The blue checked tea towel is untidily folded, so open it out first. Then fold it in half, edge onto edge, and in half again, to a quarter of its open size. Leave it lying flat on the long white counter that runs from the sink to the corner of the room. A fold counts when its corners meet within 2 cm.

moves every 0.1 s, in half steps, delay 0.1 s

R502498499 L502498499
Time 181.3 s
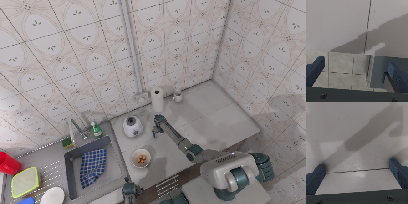C551 R490845436501600500591499542110e547788366 L441847315499600500591501542110e453801226

E510499
E535498
R502496499 E569495
E601493
E620491
E621491
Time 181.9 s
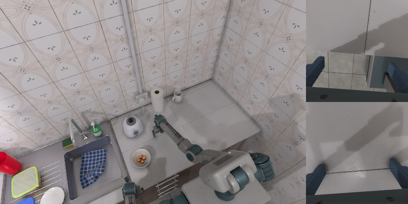C551 R490845436501600500591499542110e547788366 L441847315499600500591501542110e453801226

E603493
E570495
hold
hold
hold
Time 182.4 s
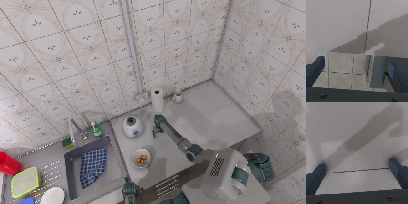C551 R490845436501600500591499542110e547788366 L441847315499600500591501542110e453801226

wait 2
L502496499
hold
R503486498 L502480499
R505476497 L499458498500496500500
R505476497 L492430498501494502500
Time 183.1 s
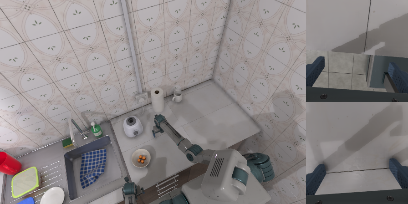C551 R490843437501600500591499542110e547788366 L441844315499600500590501543110e451800226

L485412498501492502500
R501502497 L504510500500502500500
hold
hold
hold
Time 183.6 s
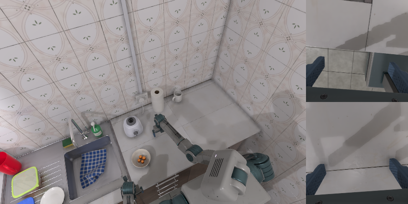C551 R490843436501600500591499542110e547788366 L441844315499600500591501542110e449799226

hold
R502496499
hold
hold
R518494503501500502472 L499480498500498500472
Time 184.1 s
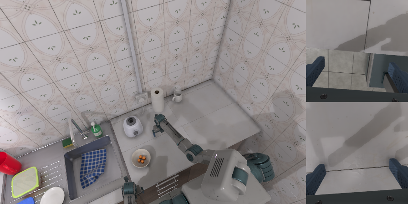C551 R490843437501600500591499542110e547788366 L441844315499600500591501542110e450799226

R536488508504500502497 L494458499500496500497
R503498498500500500500 L502498499500500500500
hold
R482500494
hold
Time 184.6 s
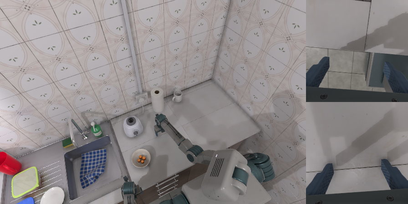C551 R491843437501600500591499542107e548789366 L441844315499600500591501543082e449799226

hold
hold
L504496500
R503496501 L504496500500500500475
R512494509 L502486499
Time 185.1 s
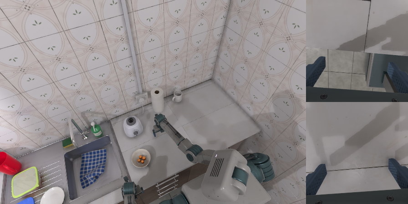C551 R490843437501600500591499542107e547788366 L441844315499600500591501542107e450799226

R525492522501500502497 L497474499501500502474
R550488539501500502507 L494456499
R571484555500500500490 L492444498501498502478
R583478562 L486438500500494500500
R586474559500500500500 L480440503498492501500
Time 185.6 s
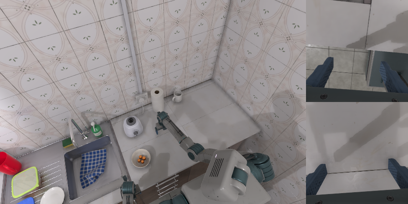C551 R500840445501600500591499542097e552789370 L439836315498600500590501544080e442794226

R579472552501500502500 L469450510501488502500
R572474545504500502497 L457462517501484502500
R561476538507500503500 L441470530504480502500
R553480533507500503497 L428476543504480502497
R547480530508500502500 L414480555504480502507
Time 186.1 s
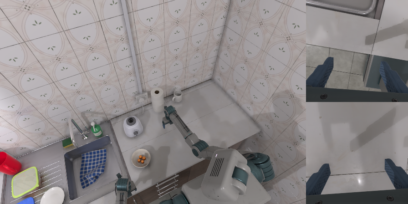C551 R511836453499600503591500542091e560792375 L431829319497600501585502553080e432786229

R545482526507500503496 L404482565504480502500
R545480526508500502500 L398486570504480502500
R546480525508500505497 L395488574505480504505
R548482524509500504500 L399490572503480505500
R555482525509500504497 L404494569503480505500
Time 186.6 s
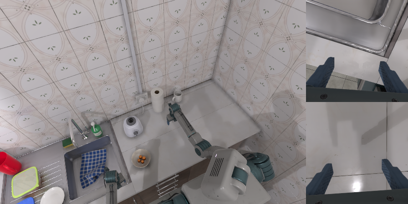C551 R520833459497600509591499542081e566794376 L409827333496600503576501565075e428790243

R563484522513500506500 L410498563503480505500
R572482521516500507497 L415504560506482506500
R582486515519500507500 L415512557506482506500
R590484505520500509497 L417520556506484506497
R599486497520500509500 L415530557504484507507
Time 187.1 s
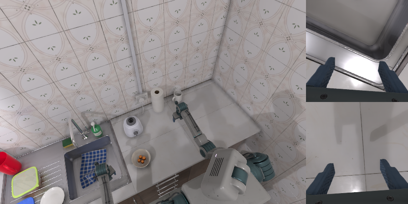C551 R535830463492598519591499542075e576801374 L391829345493600505568501573072e428794259

R608488492520500509497 L416538559504484507500
R617488491520500509500 L416544559505484508500
R623490490520500509500 L419548555505484508500
R613490489519500507500 L429544549504486507500
R596490488515500505500 L443536538504488507503
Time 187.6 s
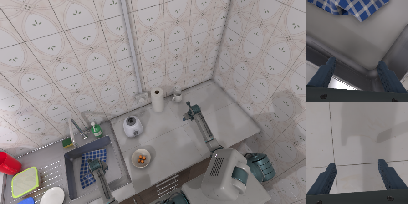C551 R556828462486594532591499542072e597810368 L375838355489599507560501580075e430796275

R562492490509500504500 L464524525
R534494493504500502503 L481514512502496503495
R514496496
hold
L500496500501500502505
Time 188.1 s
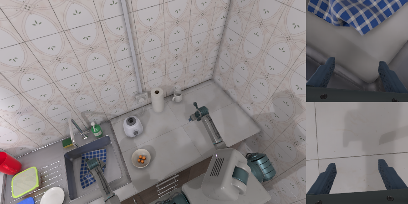C551 R562828461485593534591499542072e606812366 L372841358487599508558501582075e430796280

R502498499500500500503
R502498499500500500495
hold
R502498499
R502498499500500500505
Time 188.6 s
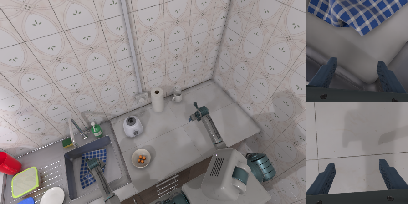C551 R562828461485593534591499542070e605812366 L372841358487599508558501582070e430796279

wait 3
R503498498
R505496497 L503494498
hold
hold
R504498500
hold
hold
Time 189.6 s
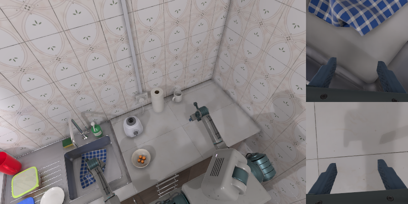C551 R562828461485593534591499542070e606812366 L372840358487599508558501582070e430796279

hold
L502500499500494500500
L498504501501488502503
L497510502504478502500
L493516504507472503500
L493518504508466505500
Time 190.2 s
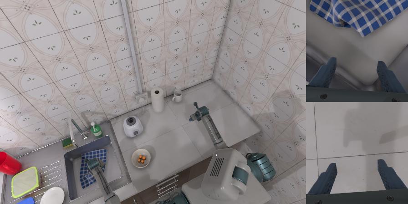C551 R562828461485593534591499542070e606812366 L371843358485599508548500588073e431797280

L492520505508464505493
L492520505508464505500
L493522507508464505492
L493522507508464505500
L493522507508462505497
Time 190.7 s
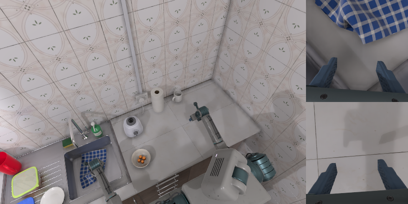C551 R562828461485593534591499542070e606812366 L369847359481598509528497596065e433798281

L492520505508462505500
L492520505508462505500
L492520505508464505500
L492522505508464505497
L492520505508464505500
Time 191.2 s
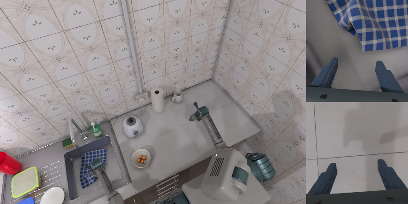C551 R562828461485593534591499542070e606812366 L367852361476597508504493600062e435799283

L492520505508464505500
L490520506508464505500
L493520507508464505500
L494516506508468505500
L498512504507474503503
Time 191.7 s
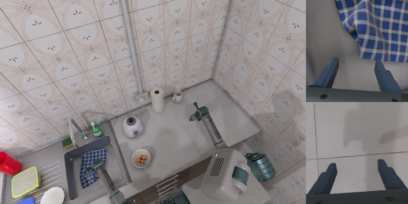C551 R562828461485593534591499542070e606812366 L365857362471596506478487597062e436800286

L498506501504484502500
hold
hold
L502498499500500500503
L502498499500500500496
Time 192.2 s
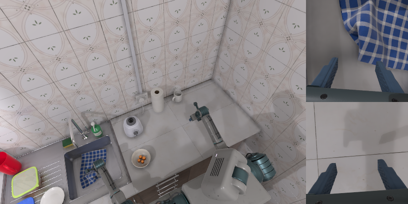C551 R562828461485593534591499542070e606812366 L365857362470595506473486595065e437801287

hold
hold
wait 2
L501502502498504501500
L499510506496510500497
L495524510493518500507
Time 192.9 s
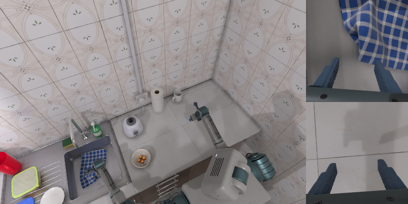C551 R562827461485593534591499542070e606812366 L365858363470595505475487596058e437801288

L492536514488524500500
L491544515487528501500
L490550514487530501497
L489552512488528500507
L489554509488526500500
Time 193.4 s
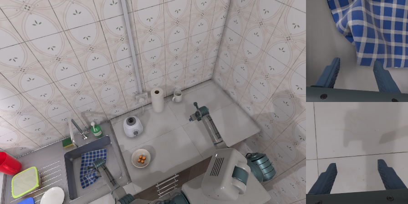C551 R562828461485593534591499542070e606812366 L362868366471596503494495600058e438799296

L488554507
L488554507
L493548507
L496538505
L499522503
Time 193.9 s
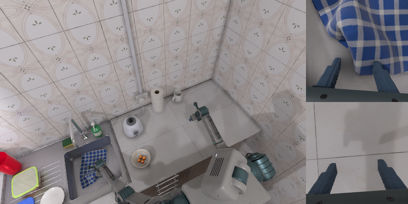C551 R562828461485593534591499542070e606812366 L360879367471596502500498600055e437794306

L500510500
hold
hold
hold
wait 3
L503500498500500500496
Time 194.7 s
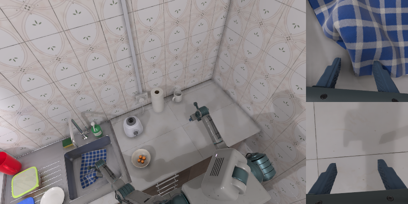C551 R562828461485593534591499542070e606812366 L360880367471596502500498600055e437793308

L504502500500500500488
L503504501
L503500501
hold
hold
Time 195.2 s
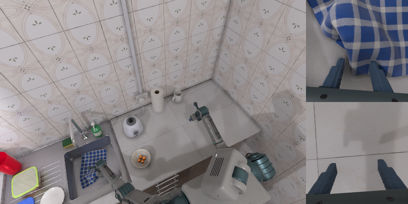C551 R562828461485593534591499542070e606812366 L360881368471596502500498600043e437792309

L503496498500500500492
hold
L503496498500500500492
hold
hold
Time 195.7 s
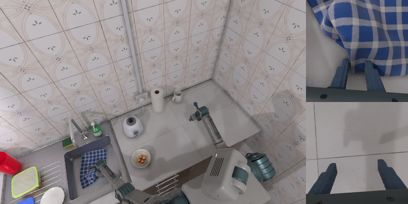C551 R562828461485593534591499542070e606812366 L360881368471596502500498600027e437792309

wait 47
L502496499500500500490
L502496499500500500490
L502496499500500500490
hold
hold
hold
L502496496501500502493
hold
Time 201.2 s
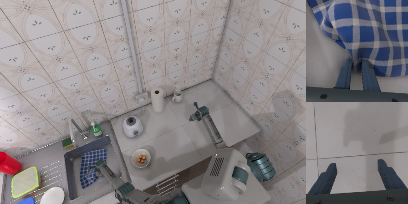C551 R562828461485593534591499542070e606812366 L360881368471596502500498600017e437792309

hold
L502494499500500500504
hold
hold
hold
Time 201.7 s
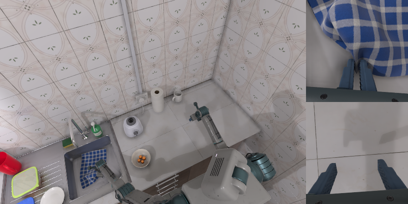C551 R562828461485593534591499542070e606812366 L360881368471596502500498600010e437792309

hold
L503496498500500500496
hold
hold
L502496499500500500504
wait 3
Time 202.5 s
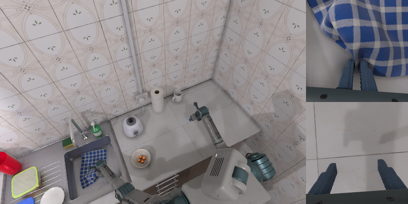C551 R562828461485593534591499542070e606812366 L360881368471596501500498600006e437792309

hold
L503496498500500500490
hold
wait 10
L502482496
L501466494
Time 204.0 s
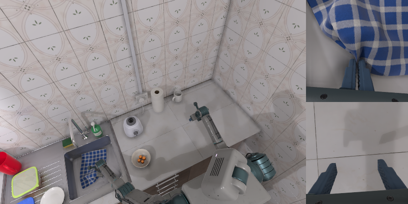C551 R562828461485593534591499542070e606812366 L360880368472596501500498600004e437792309

L499440491
L498422489
L500410488
L503406489
L504404488504504502500
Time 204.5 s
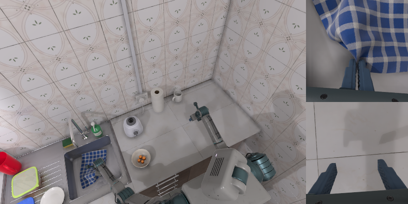C551 R562827461485593534591499542070e606812366 L359869366471596502500498600004e436796300

L503404486505506504500
L505402485509512506500
L507400484511514507500
L510402482514516508500
L510402482514516508500
